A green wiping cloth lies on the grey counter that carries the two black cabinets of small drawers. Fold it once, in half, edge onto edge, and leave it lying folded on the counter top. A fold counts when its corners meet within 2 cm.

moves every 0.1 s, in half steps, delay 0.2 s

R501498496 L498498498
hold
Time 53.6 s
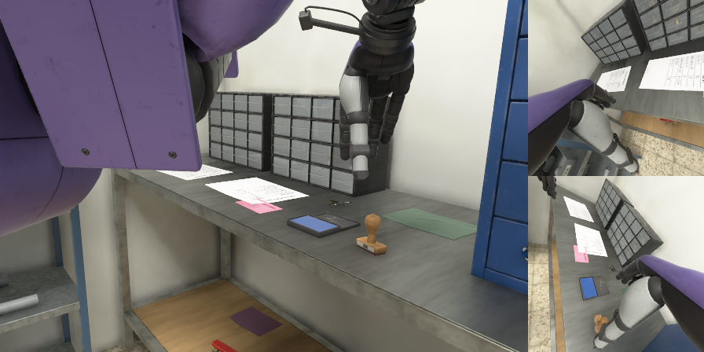C513 R548540454500600500512500599168t526481716i537682718m507683719r478684713l451681680e552410309 L415555542500600500488500401168t526519716i537318718m507317719r478316713l451319680e292508498

R501498496
Re513484548 L501500496
hold
Re513476552 Le502502498
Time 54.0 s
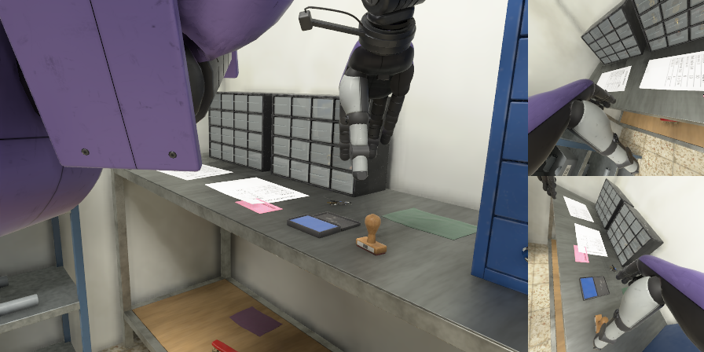C513 R548540454500600500512500599168t526481716i537682718m507683719r478684713l451681680e552410309 L415556542500600500488500401168t526519716i537318718m507317719r478316713l451319680e292508498

Re512472556 Le503502496
Re512466558 Le501498496
R501498496e512468560 Le503500496
Re509464562 Le501500496
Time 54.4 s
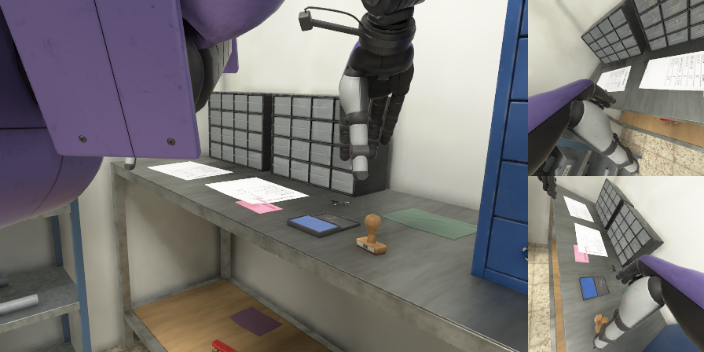C513 R548540454500600500512500599168t526481716i537682718m507683719r478684713l451681680e552405312 L415556542500600500488500401168t526519716i537318718m507317719r478316713l451319680e292507497

Re509462564 Le501498496
Re509458568 Le501496494
Re508456570 Le501494494
Re512458570 Le501492494
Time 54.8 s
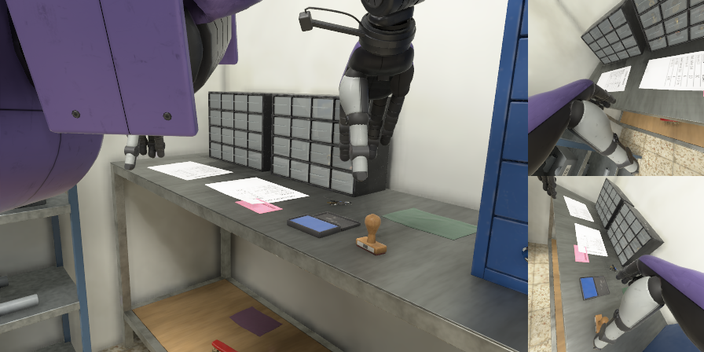C513 R548540454500600500512500599168t526481716i537682718m507683719r478684713l451681680e552400316 L415556542500600500488500401168t526519716i537318718m507317719r478316713l451319680e292505496

Re523468564 Le501492494
Re539484552 Le501492494
R501498494e555502540 Le501490494
Re570516530 Le501490492
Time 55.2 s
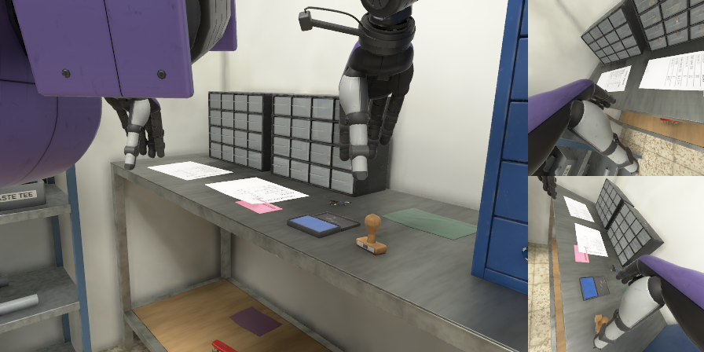C513 R548540454500600500512500599168t526481716i537682718m507683719r478684713l451681680e551391322 L415556542500600500488500401168t526519716i537318718m507317719r478316713l451319680e291502495

Re577526527 Le501488492
Re575528527 Le501488492
Re570528530 Le501486492
Re568528532 L498500498e501486492
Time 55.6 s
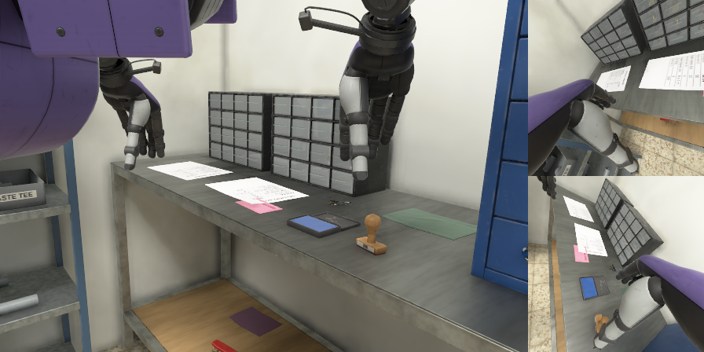C513 R548540454499600500512500599168t526481716i537682718m507683719r478684713l451681680e561391322 L415556542500600500488500401168t526519716i537318718m507317719r478316713l451319680e290498494

Re564526533 Le501486492
Re560526535 Le503486492
Re556526534 Le503486492
Re552524536 Le503488492
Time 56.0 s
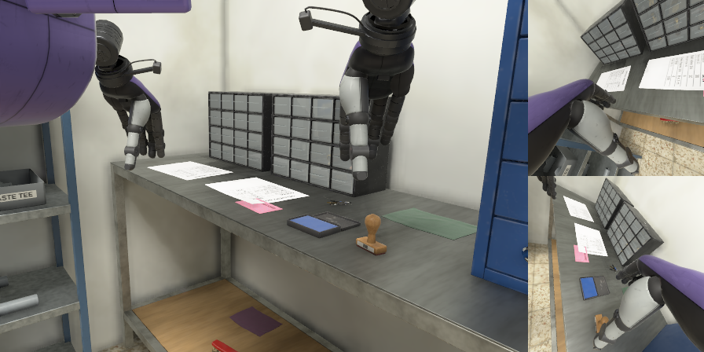C513 R548540454499600500512500599168t526481716i537682718m507683719r478684713l451681680e571395322 L415556542500600500488500401168t526519716i537318718m507317719r478316713l451319680e290493493

Re549524537 Le503488492
Re547524537 Le505486491
Re545524537 Le505484491
Re543524536 Le505484491
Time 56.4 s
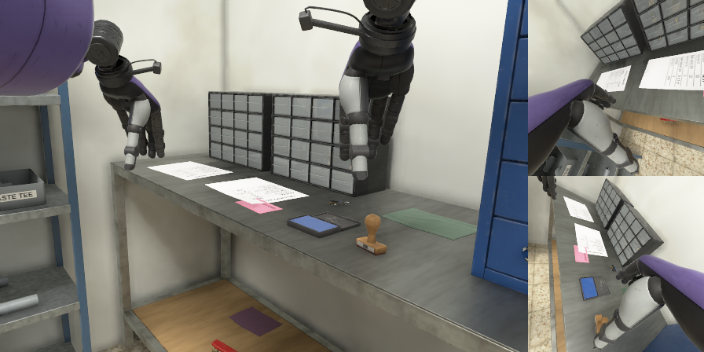C513 R548540454499600500512500599168t526481716i537682718m507683719r478684713l451681680e579397322 L415556542500600500488500401168t526519716i537318718m507317719r478316713l451319680e289489491

Re541524536 Le505484491
Re539524536 Le505484491
Re537526536 Le507484491
Re536526533 Le507484491
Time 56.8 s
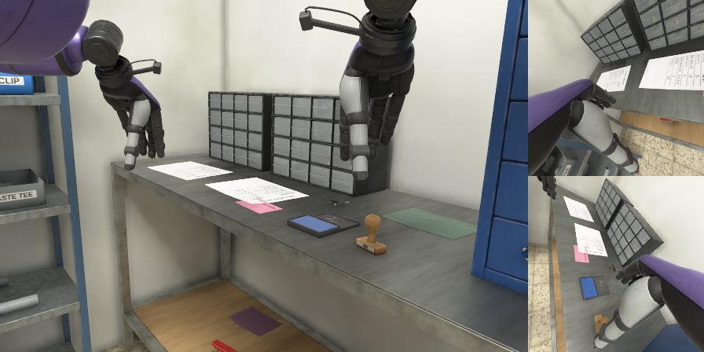C513 R548540454499600500512500599168t526481716i537682718m507683719r478684713l451681680e586398324 L415556542500600500488500401168t526519716i537318718m507317719r478316713l451319680e289483489

R501498496e534526533 Le507482491
Re532526533 Le507482491
Re530526532 Le509482491
Re528528530 Le509482491
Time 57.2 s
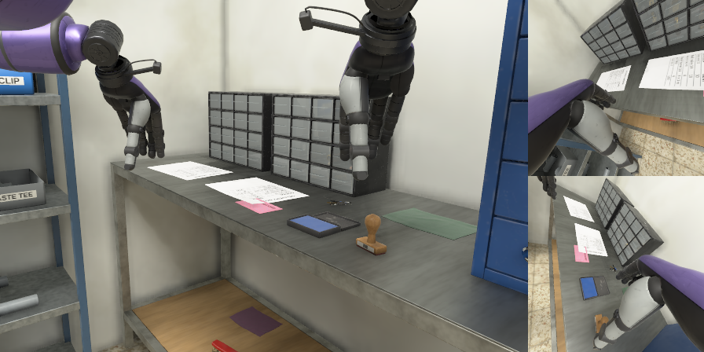C513 R548540454499600500512500599168t526481716i537682718m507683719r478684713l451681680e589398326 L415556542500600500488500401168t526519716i537318718m507317719r478316713l451319680e289480488

Re526528530 Le509482491
Re524526530 Le509482491
Re522526527 Le509484491
Re521528525 Le511484491
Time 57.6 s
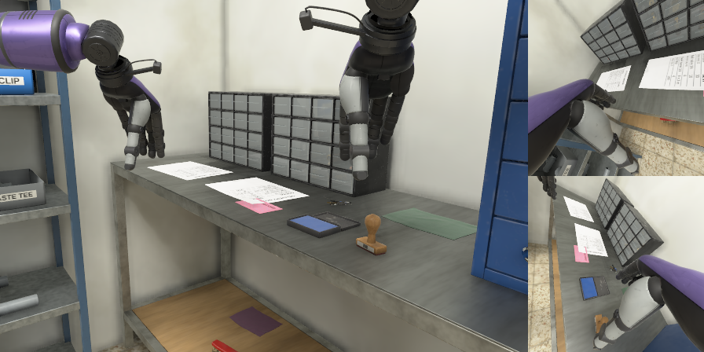C513 R548540454500600500512500599168t526481716i537682718m507683719r478684713l451681680e593397328 L415556542500600499488499401168t526519716i537318718m507317719r478316713l451319680e290474486

Re521528525 Le511484491
Re519526525 Le511482491
Re517526525 Le511482491
Re515528522 Le513484492
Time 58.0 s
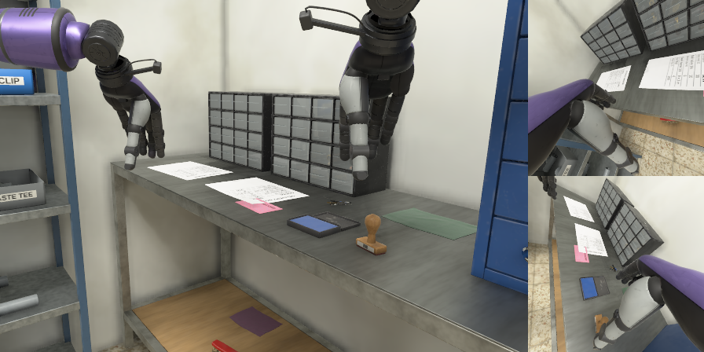C513 R548540454500600500512500599168t526481716i537682718m507683719r478684713l451681680e595396330 L415556542500600499488499401168t526519716i537318718m507317719r478316713l451319680e290469485

Re515528522 Le513484492
Re513526522 L499496496e514484490
Re513526522 Le514482490
Re511526520 Le516480490
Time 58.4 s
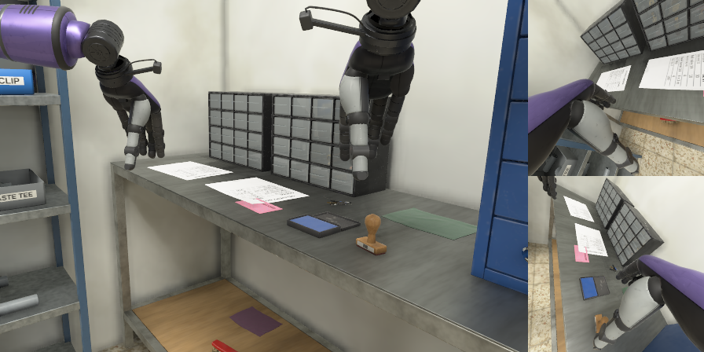C513 R548540454500600500512500599168t526481716i537682718m507683719r478684713l451681680e597394333 L415556542500600499488499401168t526519716i537318718m507317719r478316713l451319680e291465483

R501498494e509526519 L498498498e515480492
Re508526517 Le515484492
Re506528515 Le515488494
Re506528515 Le515490494
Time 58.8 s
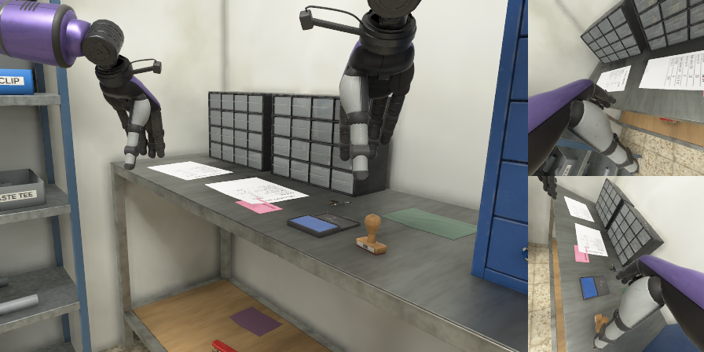C513 R548540454500600500512500599168t526481716i537682718m507683719r478684713l451681680e598393334 L415556542500600499488499401168t526519716i537318718m507317719r478316713l451319680e292460481

Re506530515 Le515492494
Re504528515 Le515492494
Re504528513 Le515492496
R501498496e504530513 Le515494496
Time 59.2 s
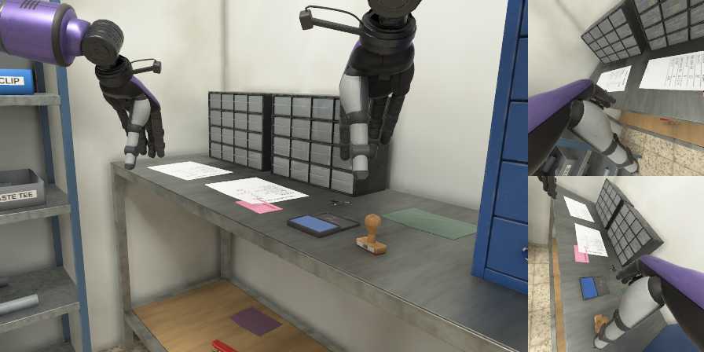C513 R548540454499600500512500599168t526481716i537682718m507683719r478684713l451681680e599392335 L415556542500600500488500401168t526519716i537318718m507317719r478316713l451319680e292457480

hold
Re503530510 L501496496e515496496
hold
R501496496 L500494498
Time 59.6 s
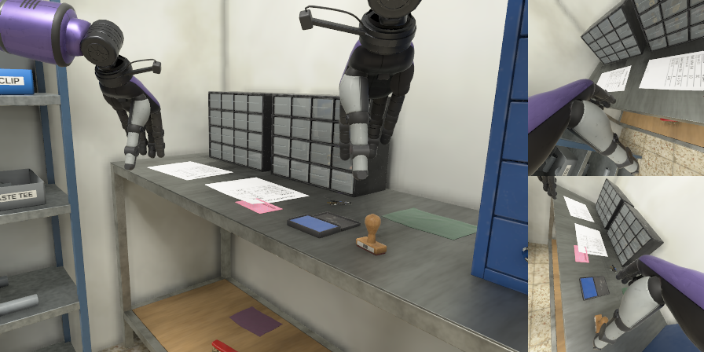C513 R548540454500600500512500599168t526481716i537682718m507683719r478684713l451681680e599392336 L415556542500600500488500401168t526519716i537318718m507317719r478316713l451319680e293456480

hold
hold
hold
hold
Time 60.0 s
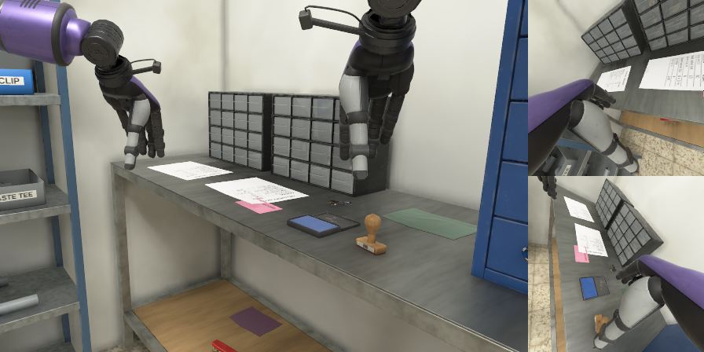C513 R548540454500600500512500599168t526481716i537682718m507683719r478684713l451681680e599392336 L415556542500600500488500401168t526519716i537318718m507317719r478316713l451319680e293456480

Ri501500500m501500500r500486502l500497501
Ri503500500m502500500r500435492l503465511
Ri504500500m503500500r503394446l509412496
Rm503500500r504414412l512396448
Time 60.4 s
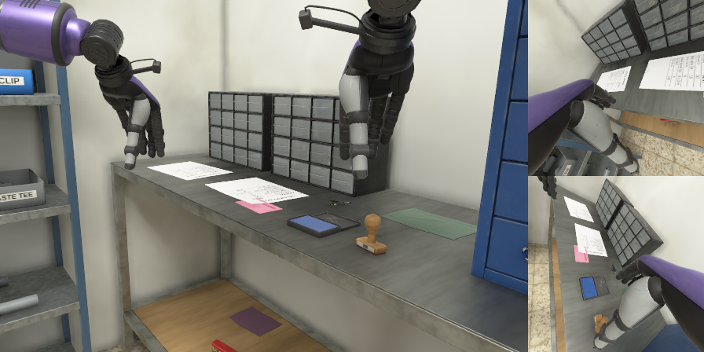C513 R548540454500600500512500599168t526482716i538682718m508683719r478672714l451677682e599392336 L415556542500600500488500401168t526519716i537318718m507317719r478316713l451319680e293456480

Rr503463421l507436419
Rl502482439
Rr501500490l501502474
Rr501500497l501501493
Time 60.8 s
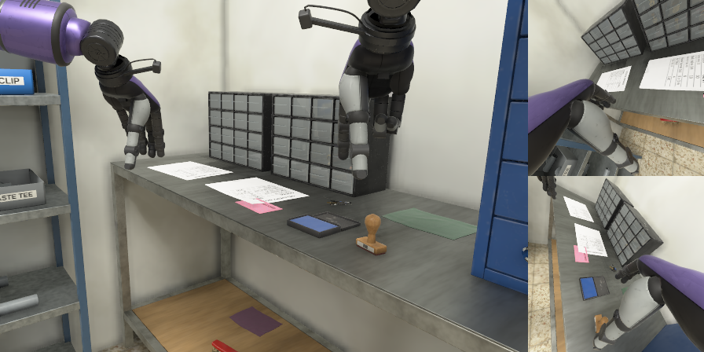C513 R548540454500600500512500599168t526481716i541682718m511683719r482570622l462566619e599392336 L415556542500600500488500401168t526519716i537318718m507317719r478316713l451319680e293456480

Rr500501498l501500497
R500500498l501501498
R498498502
R495498505502498498500
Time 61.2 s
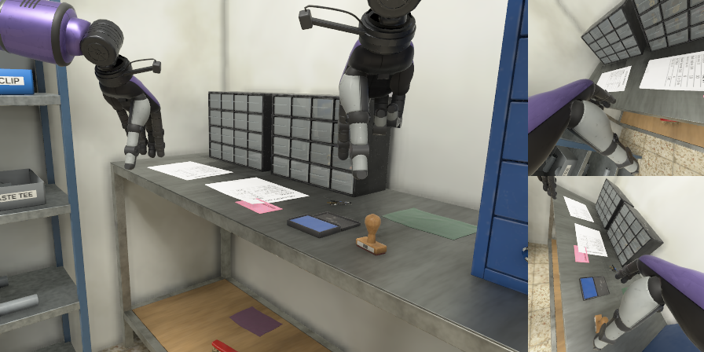C513 R548540454500600500512500599168t526481716i541682718m511683719r482570616l463568605e599392336 L415556542500600500488500401168t526519716i537318718m507317719r478316713l451319680e293456480

R495498509
R492500513504498499500
R489498519504498499500
R489498523506498499500
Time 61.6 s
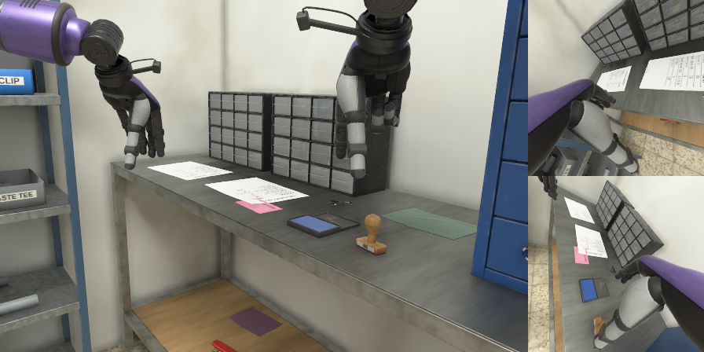C513 R547540457500600501511499599168t526481716i541682718m511683719r482570616l463569605e599393337 L415556542500600500488500401168t526519716i537318718m507317719r478316713l451319680e293456480

R488496527506498497500
R484494530506498497500
R483492534506498497500
R483492538508498497500
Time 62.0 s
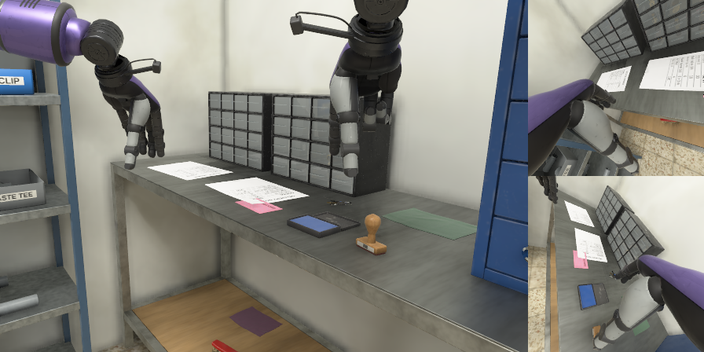C513 R544539463501600504509496599168t526481716i541682718m511683719r482571616l463569605e599399338 L415556542500600500488500401168t526519716i537318718m507317719r478316713l451319680e293456480

R482492540508498497500
R482490544510498497500
R481488546510498497500e491584523
R479488546510500497500e486592524
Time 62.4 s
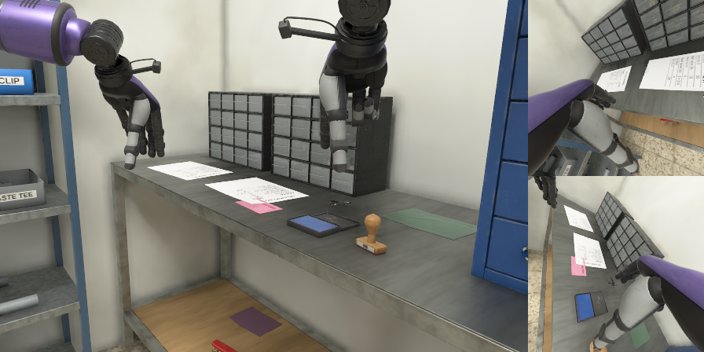C513 R540538474504599510507490599168t526481716i541682718m511683719r482571616l463569605e599409342 L415555542500600500488500401168t526519716i537318718m507317719r478316713l451319680e293456480

R479488546511500495500e484596524
R481484550513500496500e483596524
R481482548510502497500
R483480550510502497500
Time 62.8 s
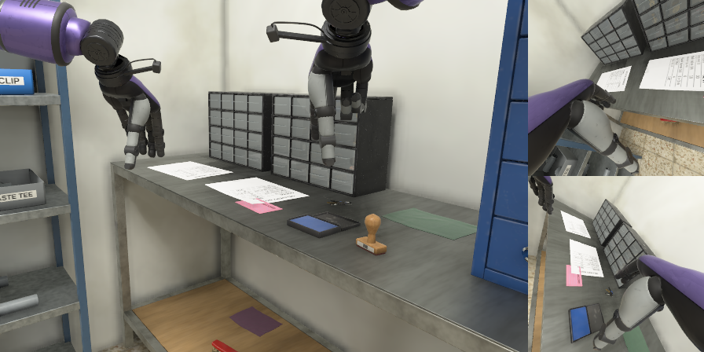C513 R536535485506599515506484599168t526481716i541682718m511683719r482571616l463569605e597422344 L415556542500600500488500401168t526519716i537318718m507317719r478316713l451319680e293455479

R483480550513504496500e474598529
R485478546513504496500e468602526
R488480543510504497500e466600526
R492476545510506497500e464598529
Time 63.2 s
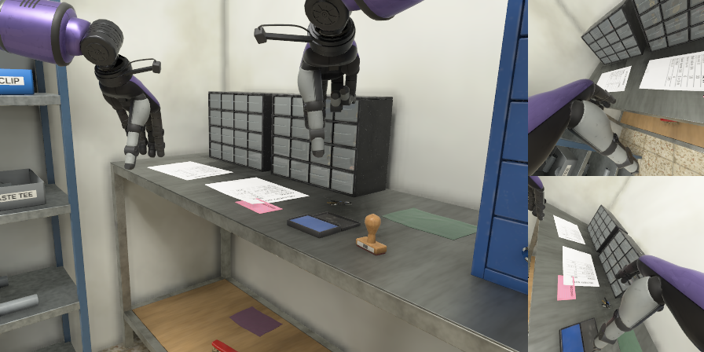C513 R532531497508597521509478597168t526481716i541682718m511683719r482571616l463569605e594436347 L415556542500600500488500401168t526519716i537318718m507317719r478316713l451319680e293455479

R494480542510506497500e460596529
R496478540510508497500e456596528
R499480534508510499500e451598530
R501482533506510499500e447598531
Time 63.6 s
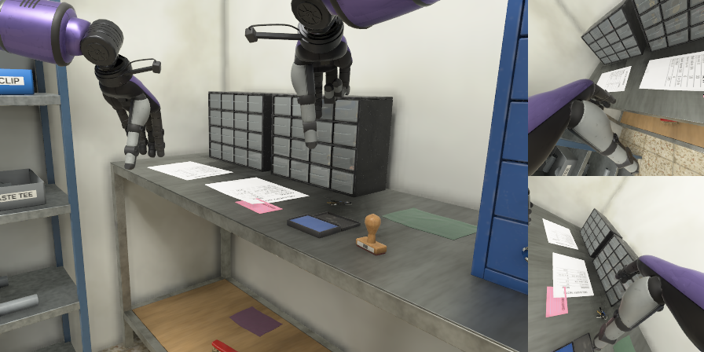C513 R531527506510596526512473596168t526481716i541682718m511683719r482571616l463569605e590447349 L415556542500600500488500401168t526519716i537318718m507317719r478316713l451319680e293455479

R506484529506510499500e443594530
R509486525506510499500e441590530
R511488520504512499500e439588530
R514490516504514499500e437584532
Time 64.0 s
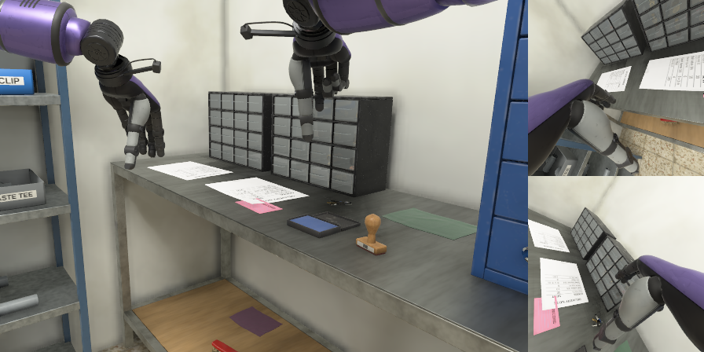C513 R532523514512595528519470594168t526481716i541682718m511683719r482571616l463569605e582463351 L415555542500600500488500401168t526519716i537318718m507317719r478316713l451319680e293455479

R516492512502514498500e435580531
R517498508500514500500e433578531
R518504504500514500500e431574533
R518506499498514500500e431570531
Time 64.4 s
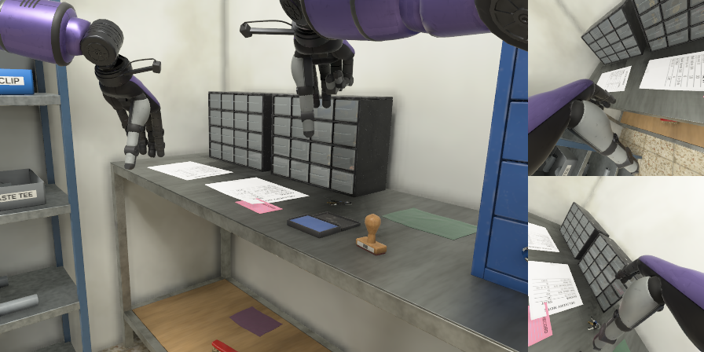C513 R536522518513595527529470591168t526481716i541682718m511683719r482571616l463569605e569480353 L415555542500600500488500401168t526519716i537318718m507317719r478316713l451319680e293455479

R519508495498514502500e431566531
R517510492498514502500e433560533
R518516488496514501500e433556533
R518520484494514501500e433552533
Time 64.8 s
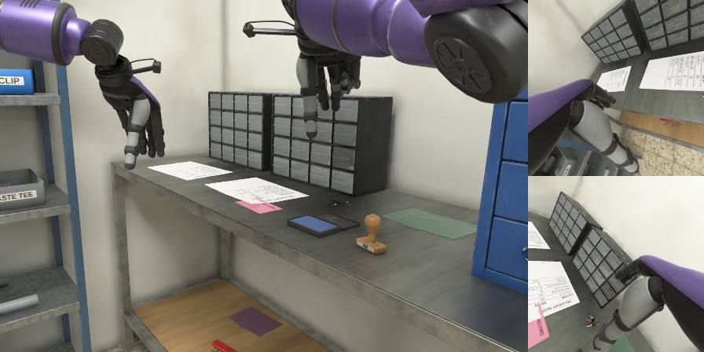C513 R540523517513596524537472589168t526481716i541682718m511683719r482571616l463569605e560489353 L415556542500600500488500401168t526519716i537318718m507317719r478316713l451319680e293455479

R517522482494512503500e433548533
R515522480494512503500e435544533
R513524478492512503500e438540536
R512526475492512503500e440534536
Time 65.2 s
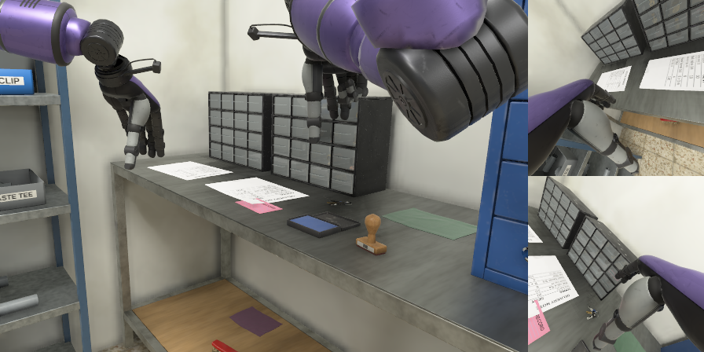C513 R544528514511598518547479586168t526481716i541682718m511683719r482571616l463569605e545501353 L415556542500600500488500401168t526519716i537318718m507317719r478316713l451319680e293455479

R509526477492510503500e445530535
R508526475492510503500e447528533
R506526475491510505500e451526533
R504526474491508505500e453522534
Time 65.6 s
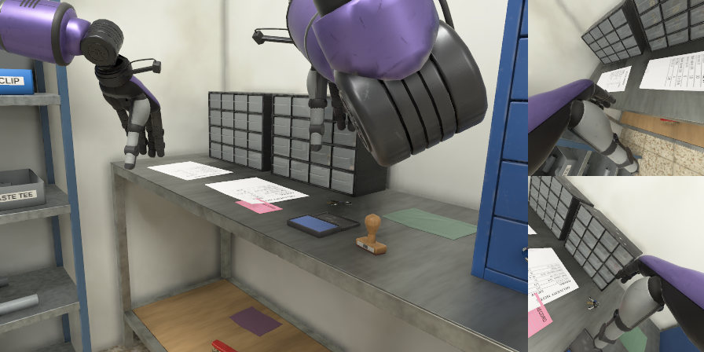C513 R546534508508599512554486583168t526481716i541682718m511683719r482571616l463569605e534508353 L415556542500600500488500401168t526519716i537318718m507317719r478316713l451319680e293455479

R503524476492508503500e457518532
R501524476492508503500e461516533
R501522478494506503500e465514531
R499520480494504503500e469510532
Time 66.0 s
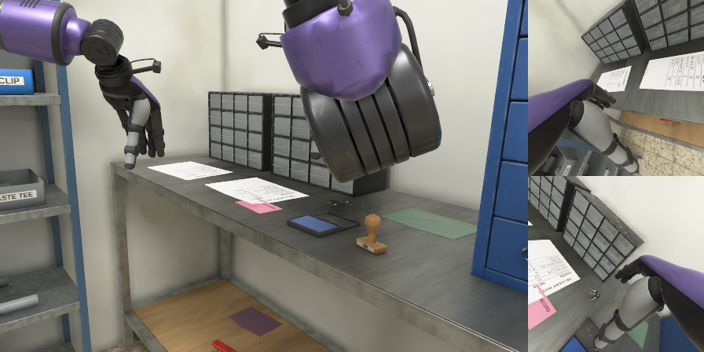C513 R547540503504600506559493581168t526481716i541682718m511683719r482571616l463569605e525512353 L415555542500600500488500401168t526519716i537318718m507317719r478316713l451319680e293455479

R501516480494504501500e475508533
R500514484494504501500e479506533
R498512486496504501500e481506532
R498508488496504501500e486504530
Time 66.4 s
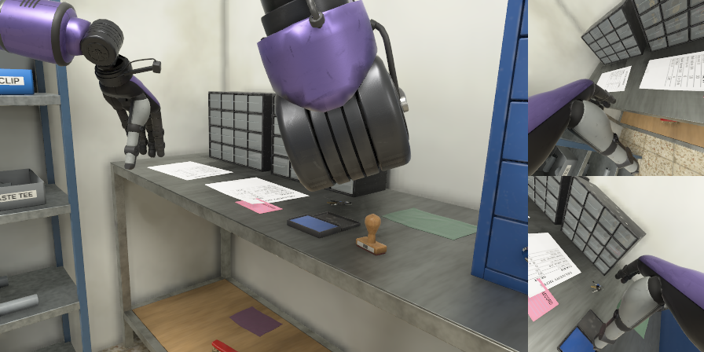C513 R547544499501600502561497579168t526481716i541682718m511683719r482571616l463569605e521514353 L415555542500600500488500401168t526519716i537318718m507317719r478316713l451319680e293455479

R499506490e490502531
R501504494
hold
hold
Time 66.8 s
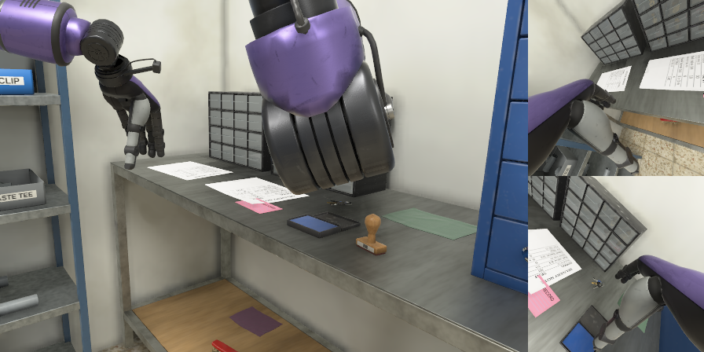C513 R546546498500600500563500578168t526481716i541682718m511683719r482571616l463569605e517515353 L415555542500600500488500401168t526519716i537318718m507317719r478316713l451319680e293455479

hold
R499498496
hold
R499498494
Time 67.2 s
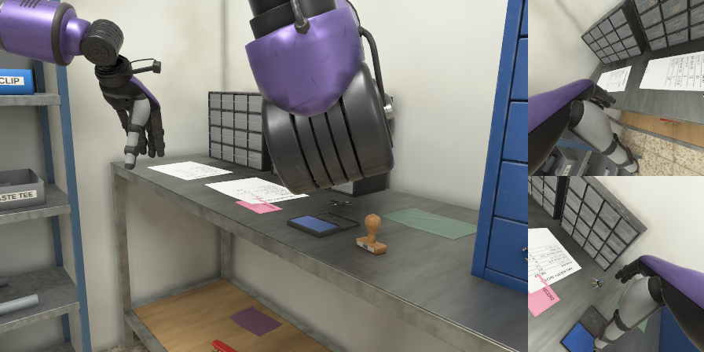C513 R547546497501600500563500578168t526481716i541682718m511683719r482571616l463569605e517515353 L415556542500600500488500401168t526519716i537318718m507317719r478316713l451319680e293455479

R499496494500500502500
hold
hold
hold
